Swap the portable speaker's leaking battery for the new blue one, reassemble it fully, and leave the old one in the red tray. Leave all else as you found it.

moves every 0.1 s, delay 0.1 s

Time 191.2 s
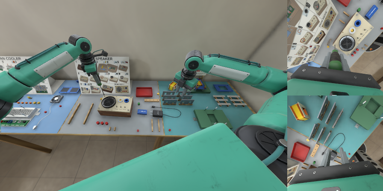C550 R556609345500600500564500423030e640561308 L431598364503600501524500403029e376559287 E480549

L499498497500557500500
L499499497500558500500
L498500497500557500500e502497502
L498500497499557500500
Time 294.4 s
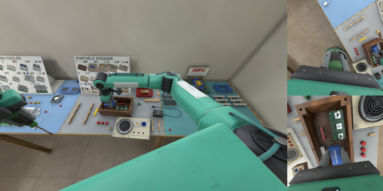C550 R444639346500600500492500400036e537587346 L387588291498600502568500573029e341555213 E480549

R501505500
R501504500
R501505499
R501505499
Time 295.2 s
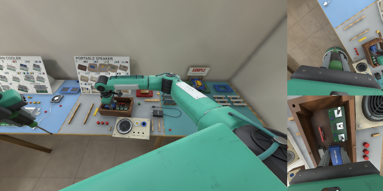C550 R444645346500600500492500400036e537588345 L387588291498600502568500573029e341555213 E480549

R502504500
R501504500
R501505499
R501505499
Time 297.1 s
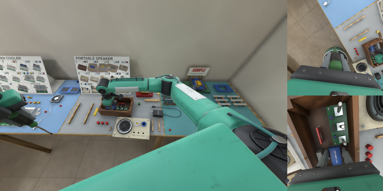C550 R445649346500600500492500400044e537591345 L387588291498600502568500573029e341555213 E480549

hold
R501495499
R501488499
R501478499
R501467499
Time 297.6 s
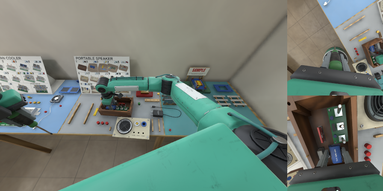C550 R444646346500600500492500400044e537590345 L387588291498600502568500573029e341555213 E480549

R500462499500498501500
R497462499500494501500
R493470497500488500484
R488482496500481499500
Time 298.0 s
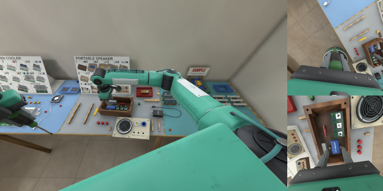C550 R443629346500600500501500400030e536582347 L387588291498600502568500573029e340555213 E480549

R484492496500475500500
R481497495500471500500e478491496
R479498494500468500500e477490495
R478498495501466500500e476490494
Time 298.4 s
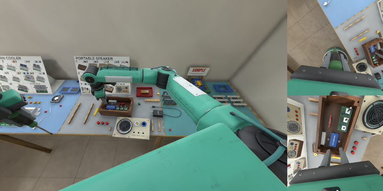C550 R436627344500600500536500407028e530579346 L387588291498600502568500573029e341555213 E480549

R478499495501466500500
R478499495500466500500
R478499495500466501500
R479499495500466501500
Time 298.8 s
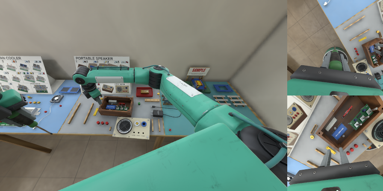C550 R426627343501600500577500436028e520575343 L387588291498600502568500573029e341555213 E480549

R480499494500468500500
R481498495500470500500
R484502496501474501500
R489510497501481501500
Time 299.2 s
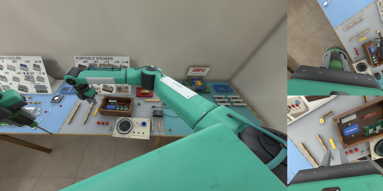C550 R417627341500600500598500478028e511573339 L387588291498600502568500573029e341555213 E480549

R494516498500489500500
R498517498500495500500e494506495
R501514499e497503498
R502506500e497504498
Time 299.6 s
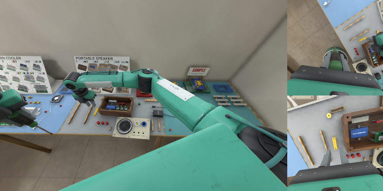C550 R414634340500600500600500493028e507575337 L387588291498600502568500573029e341555213 E480549

R501500500e498502498
hold
hold
hold
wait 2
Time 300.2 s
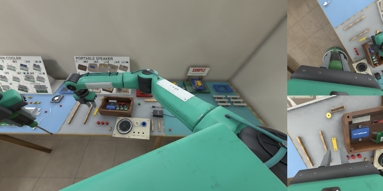C550 R414636340500600501600500492028e507576337 L387588291498600502568500573029e341555213 E480549

hold
hold
R501499500
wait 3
R501506499
R501514499
R501521499499501500500
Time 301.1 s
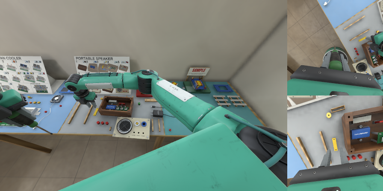C550 R413638340500600500600500492028e507577336 L387588291498600502568500573029e341555213 E480549

R500526499
R500525499
R501521499
R502516499
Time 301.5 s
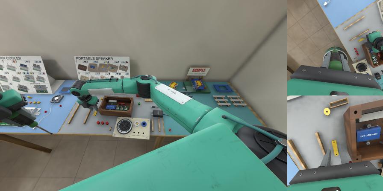C550 R413648340500600499600500492028e506582334 L387588291498600502568500573029e341555213 E480549

R502513499
R501507499
R501502500
hold
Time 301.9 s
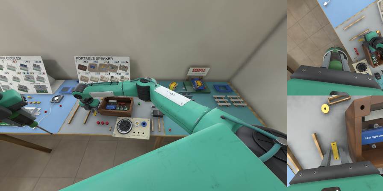C550 R413653340500600499600500492028e505586333 L387588291498600502568500573029e341555213 E480549

R502499499500500500479
hold
hold
hold
hold
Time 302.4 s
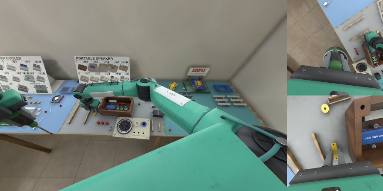C550 R413653340500600499600500492015e505586333 L387588291498600502568500573029e341555213 E480549

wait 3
R501490500
R501481500
R501469499e500483505
R502461499e501478507
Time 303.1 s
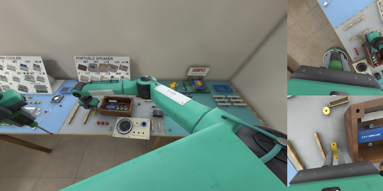C550 R413646340500600500600500492015e506582335 L387588291498600502568500573029e341555213 E480549

R503456500
R506457500
R515465502
R527473506
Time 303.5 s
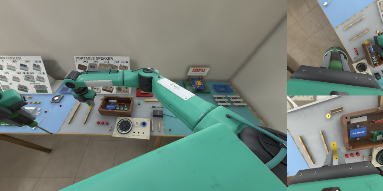C550 R415630340500600500600500492015e508574337 L387587291498600502568500573029e341555213 E480549

R540485510
R549495512e545499520
R546506510
R537514508
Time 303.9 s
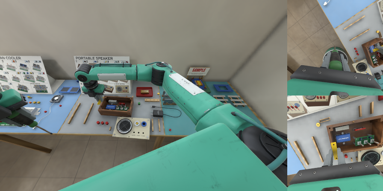C550 R432625345499600500600501492015e523572345 L387587291498600502568500573029e341555213 E480549

R523523505
R513528503
R505526500
R503520500
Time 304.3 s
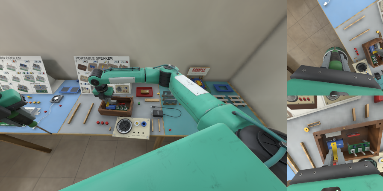C550 R440635347500600500600500492015e533577348 L387587291498600502568500573029e341555213 E480549

R502511499
hold
hold
hold
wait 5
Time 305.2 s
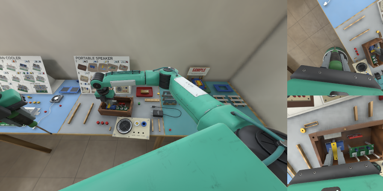C550 R440639347500600500600500492015e533580347 L387587291498600502568500573029e341555213 E480549

R501500499
R501503499
R501505499
R501505499
R501505499500499500500
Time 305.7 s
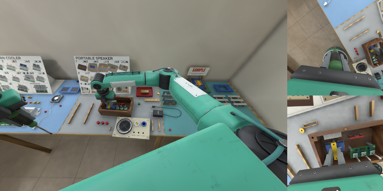C550 R440641347500600500600500492015e533581347 L387587291498600502568500573029e341555213 E480549

R501505499
R501505500
R501505500
R502504499
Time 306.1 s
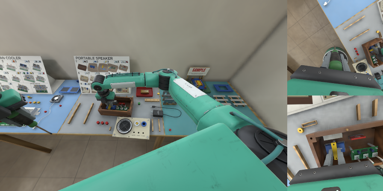C550 R440644347500600500600500493015e533582346 L387587291498600502568500573029e341555213 E480549

R502504499
R501505499
R501506499
R501505499
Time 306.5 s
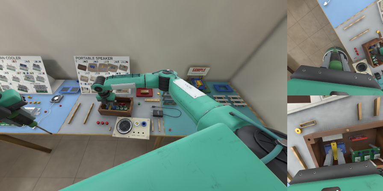C550 R440646347500600500600500492015e533583346 L387587291498600502568500573029e341555213 E480549

R501506499
R501499499
hold
hold
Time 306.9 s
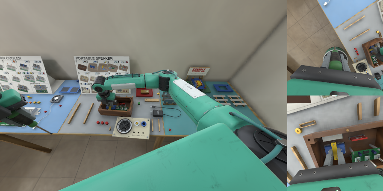C550 R440646347500600500600500492015e533583346 L387587291498600502568500573029e341555213 E480549

hold
hold
hold
R500499499500500500514
R500499499500500500513
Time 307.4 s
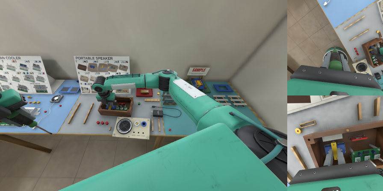C550 R440646347500600500600500492015e533583346 L387587291498600502568500573029e341555213 E480549

R501499499
hold
hold
hold
R501495500
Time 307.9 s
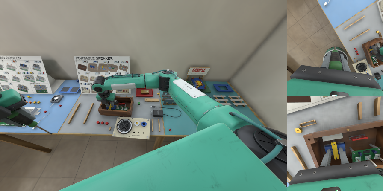C550 R440646347500600500600500492028e533583346 L387587291498600502568500573029e341555213 E480549

R501487499
R501476499
R501466499
R502460498
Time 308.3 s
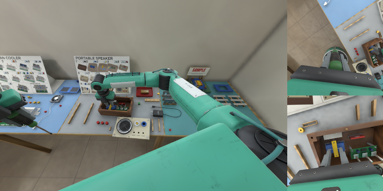C550 R440640346500600500600500492028e533581347 L387587291498600502568500573029e341555213 E480549

R505460495
R511467488500502500540
R519479478500503500540e514491505
R526490469500504500540
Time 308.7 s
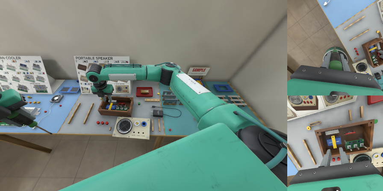C550 R442625344500600500600500491038e535574349 L387587291498600502568500573029e341555213 E480549

R532496462500506500540
R536499457500507500540
R537500456500507500521
R536500457499506500500
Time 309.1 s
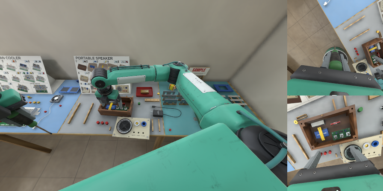C550 R455622329500600501599501483108e545574351 L387587291498600502568500573029e341555213 E480549

R533500460499505499500
R527501468499504499500
R519503477499503500500
R511506487500502500500
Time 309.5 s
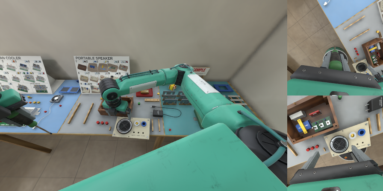C550 R468622313500600501597501476110e552578351 L387587291498600502568500573029e340555213 E480549

R505511494
R502510498
R501505499
hold
